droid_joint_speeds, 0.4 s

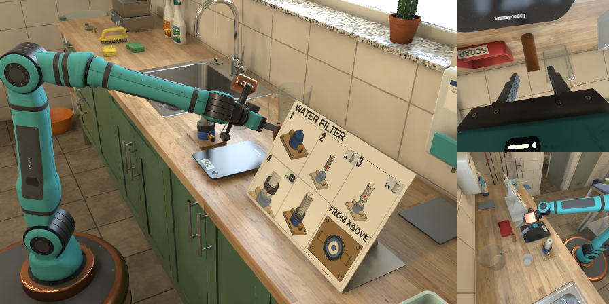R joints 35 0 106 62 39 -78, 733 -316 102, 86 8 -50, -10 100 0, 58. Base. Camera -83 -1381 771, 46 73 -50, 85 -53 0

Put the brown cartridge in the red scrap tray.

[-0.05, 0.08, 0.00, 0.09, -0.09, -0.09, 0.51, 0.000, 0.000, 0.000]
